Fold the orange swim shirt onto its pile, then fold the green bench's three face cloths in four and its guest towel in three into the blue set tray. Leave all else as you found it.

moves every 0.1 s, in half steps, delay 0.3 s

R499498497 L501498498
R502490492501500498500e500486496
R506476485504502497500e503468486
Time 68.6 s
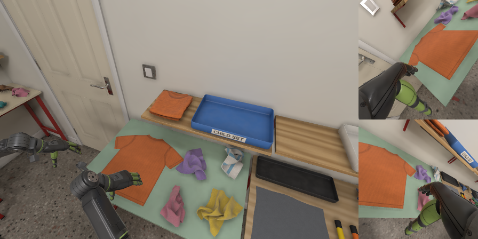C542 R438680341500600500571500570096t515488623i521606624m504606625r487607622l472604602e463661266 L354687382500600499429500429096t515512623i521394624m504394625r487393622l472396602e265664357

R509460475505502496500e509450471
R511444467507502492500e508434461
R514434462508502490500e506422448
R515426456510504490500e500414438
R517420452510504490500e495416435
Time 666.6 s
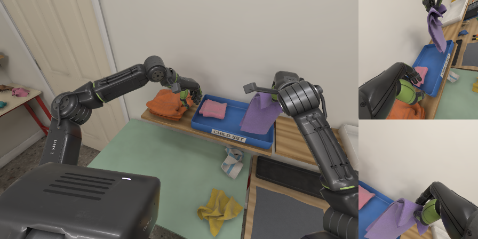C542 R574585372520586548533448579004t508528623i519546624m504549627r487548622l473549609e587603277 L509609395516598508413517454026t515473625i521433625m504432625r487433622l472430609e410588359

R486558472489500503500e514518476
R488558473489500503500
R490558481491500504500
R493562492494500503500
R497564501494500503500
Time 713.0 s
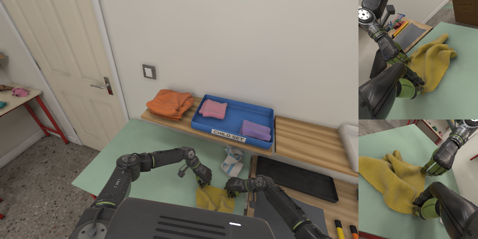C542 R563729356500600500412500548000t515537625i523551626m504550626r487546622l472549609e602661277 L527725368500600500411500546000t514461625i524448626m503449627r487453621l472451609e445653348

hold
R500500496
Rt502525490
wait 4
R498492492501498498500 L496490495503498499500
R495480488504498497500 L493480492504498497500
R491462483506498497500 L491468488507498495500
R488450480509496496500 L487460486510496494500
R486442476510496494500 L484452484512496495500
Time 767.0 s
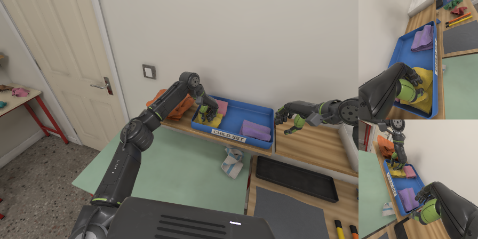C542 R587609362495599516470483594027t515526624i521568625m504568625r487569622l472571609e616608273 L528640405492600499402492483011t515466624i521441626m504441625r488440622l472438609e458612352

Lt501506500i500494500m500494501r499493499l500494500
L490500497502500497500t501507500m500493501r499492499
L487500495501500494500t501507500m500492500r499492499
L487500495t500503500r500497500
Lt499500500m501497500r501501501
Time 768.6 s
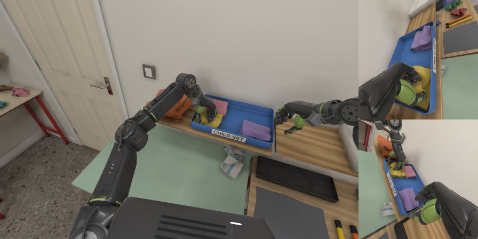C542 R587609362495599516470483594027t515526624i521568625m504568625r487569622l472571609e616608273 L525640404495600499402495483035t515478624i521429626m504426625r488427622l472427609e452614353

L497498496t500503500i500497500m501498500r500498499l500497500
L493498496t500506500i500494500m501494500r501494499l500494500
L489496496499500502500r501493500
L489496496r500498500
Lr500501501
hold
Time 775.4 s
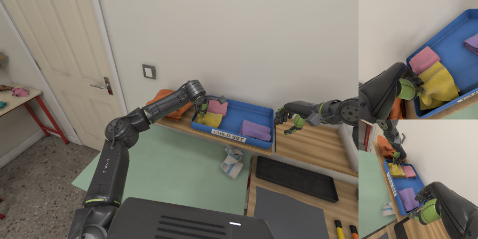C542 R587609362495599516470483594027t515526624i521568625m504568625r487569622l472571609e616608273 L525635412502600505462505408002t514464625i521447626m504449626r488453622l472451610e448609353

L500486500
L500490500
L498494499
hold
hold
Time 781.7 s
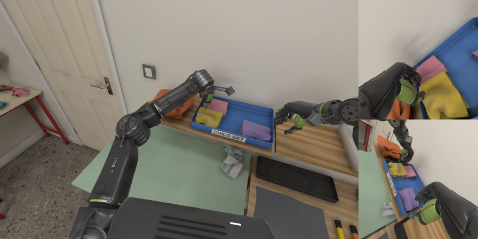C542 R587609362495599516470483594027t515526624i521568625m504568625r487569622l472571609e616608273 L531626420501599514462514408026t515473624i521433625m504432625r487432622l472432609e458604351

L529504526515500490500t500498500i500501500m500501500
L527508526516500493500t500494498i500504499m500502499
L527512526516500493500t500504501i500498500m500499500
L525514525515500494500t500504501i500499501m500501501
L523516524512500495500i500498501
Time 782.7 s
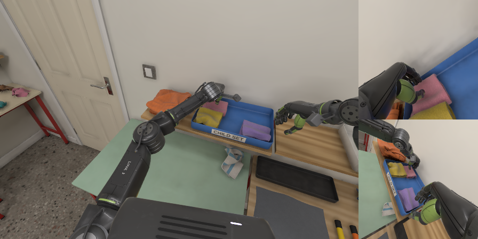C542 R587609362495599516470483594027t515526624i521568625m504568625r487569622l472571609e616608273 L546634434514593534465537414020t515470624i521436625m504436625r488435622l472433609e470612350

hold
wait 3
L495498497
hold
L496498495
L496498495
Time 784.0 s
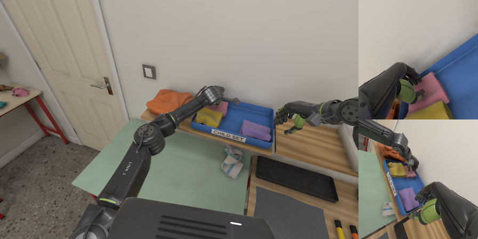C542 R587609362495599516470483594027t515526624i521568625m504568625r487569622l472571609e616608273 L546636434514593535465538414020t515470624i521436625m504436625r488435622l472433609e470614350

L497510498
L497506498
L497502498
hold
L497500496
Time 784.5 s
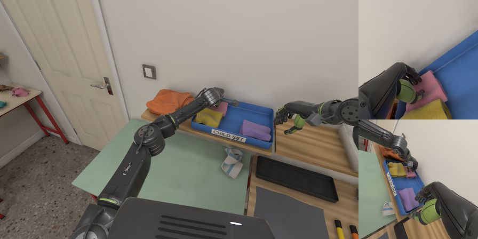C542 R587609362495599516470483594027t515526624i521568625m504568625r487569622l472571609e616608273 L546639435514593535465538414020t515470624i521436625m504436625r488435622l472433609e470615350

hold
L498500499
hold
hold
hold
hold
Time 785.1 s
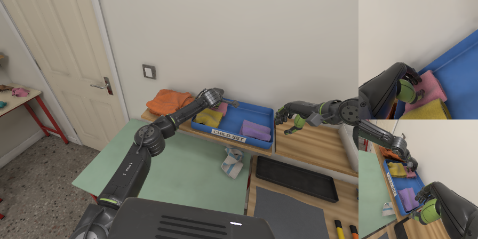C542 R587609362495599516470483594027t515526624i521568625m504568625r487569622l472571609e616608273 L547640435514593535465538414020t515470624i521436625m504436625r488435622l472433609e470615350

L495500497
hold
L497500498
hold
L497500496
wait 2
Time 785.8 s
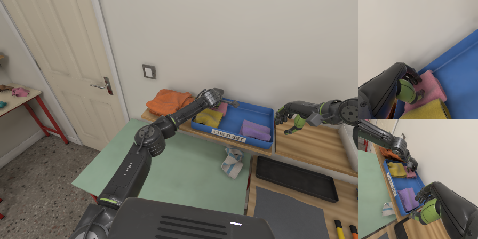C542 R587609362495599516470483594027t515526624i521568625m504568625r487569622l472571609e616608273 L547640435514593535465538414020t515470624i521436625m504436625r488435622l472433609e470616350

hold
L499498497498500499500
L503500495
L508500493
L512500491501500498500
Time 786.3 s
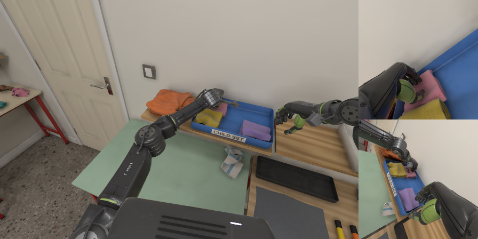C542 R587609362495599516470483594027t515526624i521568625m504568625r487569622l472571609e616608273 L547640435514593534465537414020t515470624i521436625m504436625r488435622l472433609e471616350

L515500490
L515500490501500498500
L514500492
L515500490499502497500t500501500
L515500490500502496500
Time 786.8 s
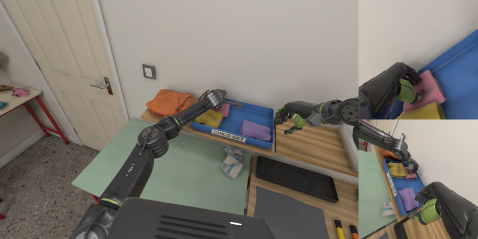C542 R587609362495599516470483594027t515526624i521568625m504568625r487569622l472571609e616608273 L551641434515593534465538414020t515470624i521436625m504436625r488435622l472433609e474616349

L514500492
L514500492
L509500491501500498500
L504498493
hold
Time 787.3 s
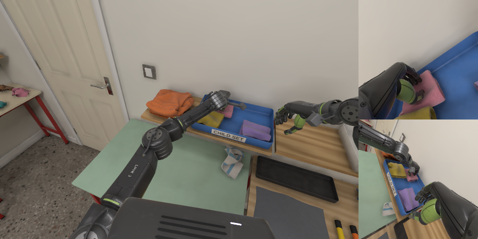C542 R587609362495599516470483594027t515526624i521568625m504568625r487569622l472571609e616608273 L556641432517592534465538414020t515471624i521436625m504436625r488435622l472433609e478616348

hold
hold
L499498497
L505500496t501501501
L510498490501502498500
L516498488502502497500
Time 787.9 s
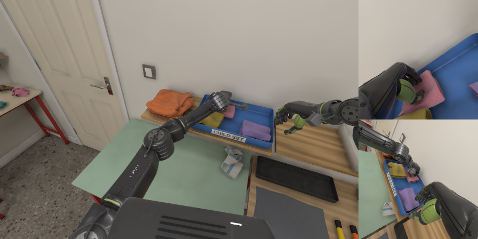C542 R587609362495599516470483594027t515526624i521568625m504568625r487569622l472571609e616608273 L557641431518592535466539414020t515471624i521436625m504436625r488435622l472433609e478616347

L518500489503502495500
L518500487
L518498487502500497500t501501500
L518496487502500497500
L518498487502502497500
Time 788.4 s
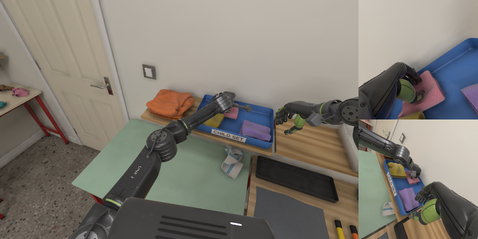C542 R587609362495599516470483594027t515526624i521568625m504568625r487569622l472571609e616608273 L562641429521591535465541415020t515470625i521436625m504436625r488435622l472433609e481617346

L518498487502502497500t501501500
L516498488502502497500
L510498490502500497500
L504498493t501501500
L500498496
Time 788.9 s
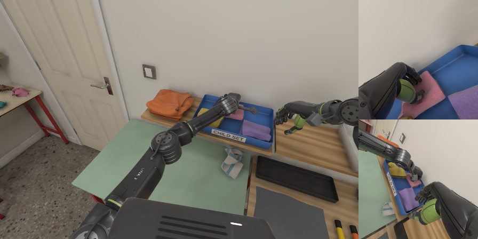C542 R587609362495599516470483594027t515526624i521568625m504568625r487569622l472571609e616608273 L568641427524590537466543417020t515471624i521436625m504436625r488435622l472433609e485617344

hold
hold
hold
L494494494
L493488492502500501500
L493482492503498504500
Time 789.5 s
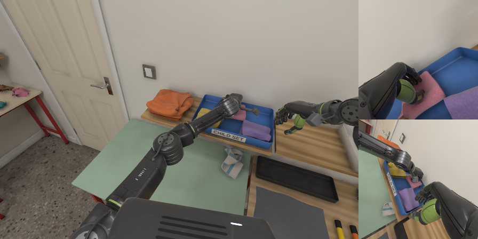C542 R587609362495599516470483594027t515526624i521568625m504568625r487569622l472571609e616608273 L569641426524590537466544417020t515471624i521436625m504436625r488435622l472433609e486617344

L491478491503498504500
L493484492t499500500
hold
hold
hold
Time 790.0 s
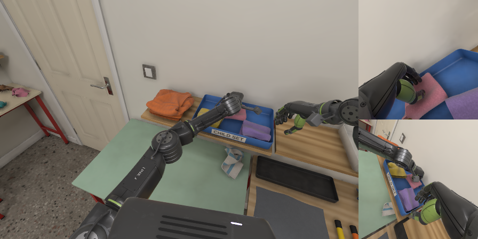C542 R587609362494599516470483594027t515526624i521568625m504568625r487569622l472571609e616608273 L568637425522590539466544417021t516471624i521436625m504436625r488435622l472433609e485616344

L491488491501500503500t500506500i500494500m500494500r500494500l500494500
L489480482501498503500t500509500i500491500m500491500r500491500l500492500
L483480477
L481488473t500504500
L480490475500500500500
L482494474
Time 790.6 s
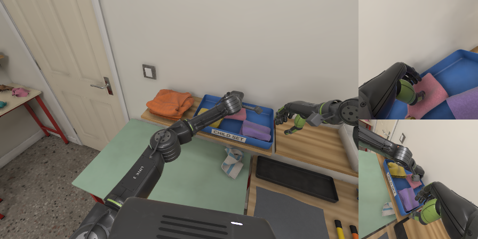C542 R587609362494599516470483594027t515526624i521568625m504568625r487569622l472571609e616608273 L567635422521590539466544417036t515479624i521428625m504428625r487427622l472425609e481614346

L486504476
L487516479
L488522484
L490524490
L494524494
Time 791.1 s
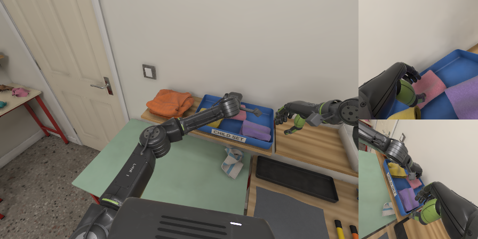C542 R587609362495599516470483594027t515526624i521568625m504568625r487569622l472571609e616608273 L563635417520590539466544417038t515480624i521427625m504427625r487426622l472425609e473616349

L496520495
L497516498
L497512498e504500500
hold
L497498498
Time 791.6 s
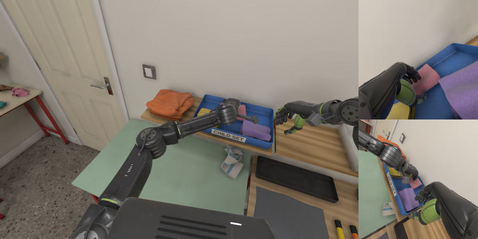C542 R587609362494599516470483594027t515526624i521568625m504568625r487569622l472571609e616608273 L562641415520590539466544417038t515480624i521427625m504427625r487426622l472425609e471619350

hold
hold
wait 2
L497498501
L499502502
L499504502
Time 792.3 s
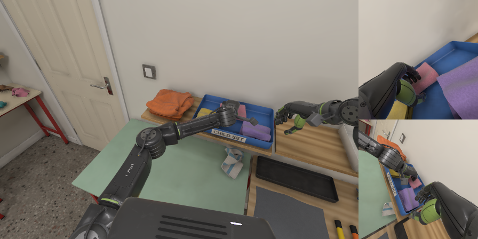C542 R587609362495599516470483594027t515526624i521568625m504568625r487569622l472571609e616608273 L562643415520590539466544417038t515480624i521427625m504427625r487426622l472425609e471619350

L498506503502500501500
L498506503
hold
hold
hold
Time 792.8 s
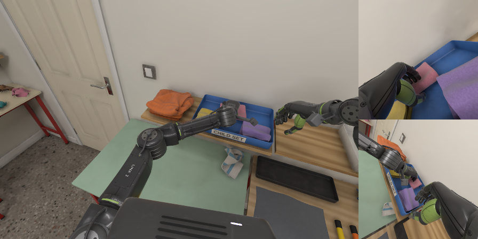C542 R587609362495599516470483594027t515526624i521568625m504568625r487569622l472571609e616608273 L563644416520590540466544417037t515479624i521427625m504427625r487426622l472425609e472619350

Lt500502500
hold
Lt500503500
Lt500503501
hold
Lt500504501
hold
Lt500497500i500505500m500505500r500505500l500506500
Lt500496500
Li500506500m500505500r500505500l500506500
Lt500497500i500506500m500505500r500505500l500505500
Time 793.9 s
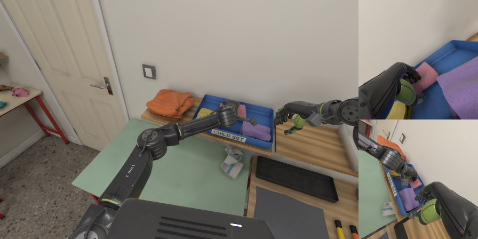C542 R587609362495599516470483594027t515526624i521568625m504568625r487569622l472571609e616608273 L563644416520590539466544417033t515477624i521429626m504429625r487429622l472428609e472619350

L498500499t500497500i500506500m500505500r500505500l501505500
Li500506500m500505500r500505500l501505500
L498500499t499497500i500506500m500505500r500505500l500505500
Lt500497500i500507499m500505500r500505500l500504500
L498502499t500496500i500507499m500505500r500505500l500504500
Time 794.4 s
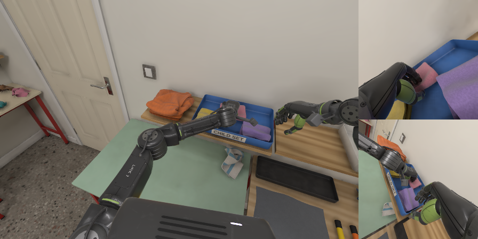C542 R587609362495599516470483594027t515526624i521568625m504568625r487569622l472571609e616608273 L563644417520590540466544417020t515472624i521437626m504436625r487436622l473436609e472620350

Lt500496500i500507499m500506499r500506500l500504500
Lt500495500i500507499m500506499r500506500l500504500
Lt500494500i500507499m500506499r500506499l500504500
L496504500t500499499i500502499m500506499r500507499l500504500
Lt500499499m500507499r500507499l500504500
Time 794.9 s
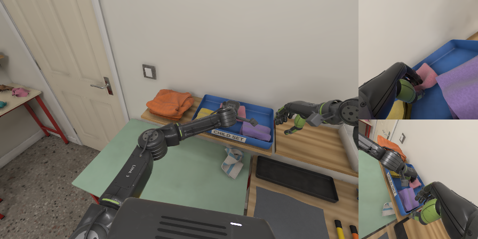C542 R587609362495599516470483594027t515526624i521568625m504568625r487569622l472571609e616608273 L563644417520589540466545417013t515470625i521442626m504442626r487444622l472443609e472620350

Lm500507499r500506499l500505500
L497504501t500493499i500505499m500502499r501503499l500503500
Lt500488498i500507499m501502498
Lt501485497i499508498m501503498
Li499508497r500502500
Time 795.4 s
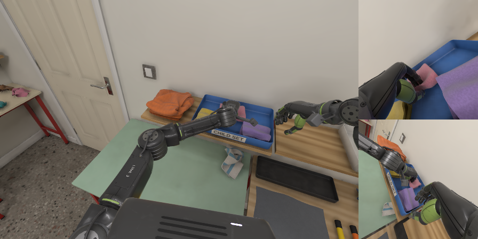C542 R587609362495599516470483594027t515526624i521568625m504568625r487569622l472571609e616608273 L563644417520589540465545417013t515471625i521443626m504445627r487449622l472449609e472620350

L497502501t500486496i499509497m500505498r500503499l500501500
hold
L497502501
L496504503
L496502503
hold
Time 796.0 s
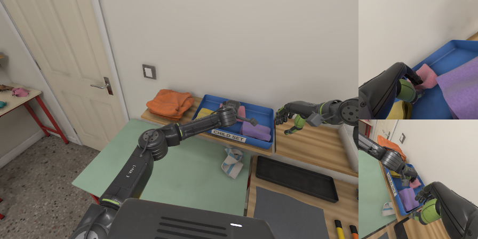C542 R587609362495599516470483594027t515526624i521568625m504568625r487569622l472571609e616608273 L563644417520590540465545417010t515468625i521444626m504444626r487449622l472450609e473620350

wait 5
Lt501481494i500511496m500506497
Lt502476491i499514494m501508496
Lt502476491
L496502500
hold
hold
L496502500
hold
